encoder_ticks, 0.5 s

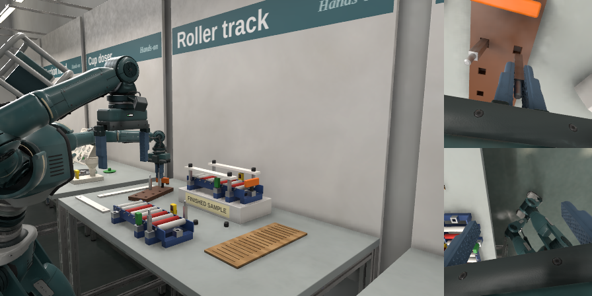R joints 140 69 -106 104 -64 116 -95, 359 -360 340, 0 0 -100, -73 -68 0, 110. L joints 93 72 -95 71 -89 89 -127, 467 540 103, 0 0 -100, 81 -59 0, 11. Torso joints 399. Base. Camera 415 -1147 468, 22 97 -13, 97 -22 1
3645,2830,840,3226,1316,3363,968,110,3106,2862,970,2857,1040,3055,607,11,399,0,0,2048

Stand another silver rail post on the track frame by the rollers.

3645,2830,840,3226,1316,3363,968,110,3158,2931,1020,3142,1054,3155,760,0,399,0,0,2048
